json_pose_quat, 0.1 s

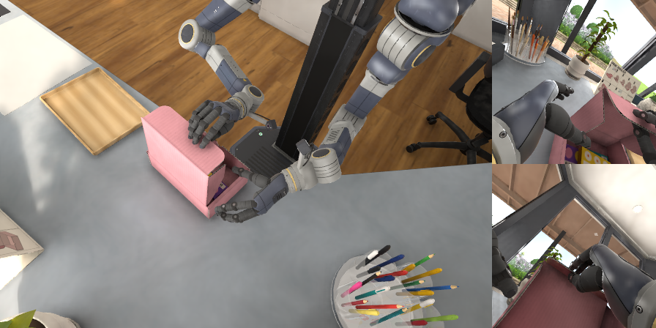R 535 -1 979, 97 9 -25, 24 8 97, 0, tips 16 45 122, 22 58 126, 2 57 127, -14 56 123, -27 57 108. L 554 104 911, 37 -86 -34, -92 -40 0, 96, tips 15 11 123, 21 -104 125, 4 -105 125, -12 -103 122, -28 -103 103. Base. Camera 807 282 1554, -45 -26 -86, -65 75 11
{"right": {"position": [0.535, -0.001, 0.979], "rotation": [0.426, 0.517, 0.597, 0.441], "gripper": 0.000, "thumb": [0.016, 0.045, 0.122], "index": [0.022, 0.058, 0.126], "middle": [0.002, 0.057, 0.127], "ring": [-0.014, 0.056, 0.123], "little": [-0.027, 0.057, 0.108]}, "left": {"position": [0.554, 0.104, 0.911], "rotation": [0.316, 0.686, -0.447, 0.479], "gripper": 0.096, "thumb": [0.015, 0.011, 0.123], "index": [0.021, -0.104, 0.125], "middle": [0.004, -0.105, 0.125], "ring": [-0.012, -0.103, 0.122], "little": [-0.028, -0.103, 0.103]}, "base": [0.000, 0.000, 0.000]}

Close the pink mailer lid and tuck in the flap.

{"right": {"position": [0.537, -0.002, 0.974], "rotation": [0.421, 0.521, 0.599, 0.439], "thumb": [0.017, 0.073, 0.106], "index": [0.021, 0.044, 0.121], "middle": [0.005, 0.044, 0.121], "ring": [-0.014, 0.055, 0.122]}, "left": {"position": [0.562, 0.109, 0.900], "rotation": [0.348, 0.654, -0.493, 0.456], "thumb": [0.015, 0.012, 0.123], "index": [0.021, -0.106, 0.125], "middle": [0.004, -0.106, 0.125], "ring": [-0.012, -0.106, 0.122], "little": [-0.029, -0.105, 0.103]}}
